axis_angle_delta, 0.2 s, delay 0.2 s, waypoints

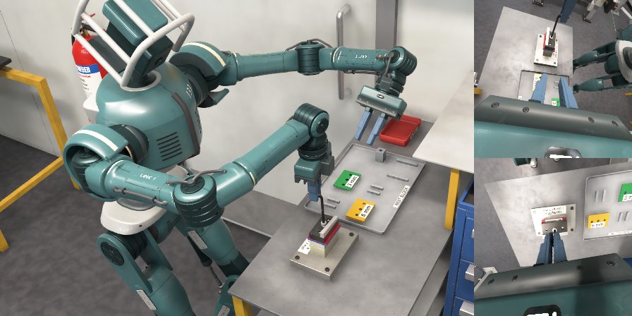R 473 12 192, 0 0 -100, -4 100 0, 5. L 517 222 221, -19 -69 -70, -98 18 10, 24. Base. Camera 936 -938 1117, -46 65 -60, 86 49 -12

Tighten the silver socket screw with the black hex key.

right position: 0.0 0.3 0.0; rotation: 0.00 0.00 -1.00 10.5; gripper: 2.6
left position: 0.0 0.0 0.0; rotation: 0.48 0.54 0.69 0.5
base: 0.0 0.0 0.0
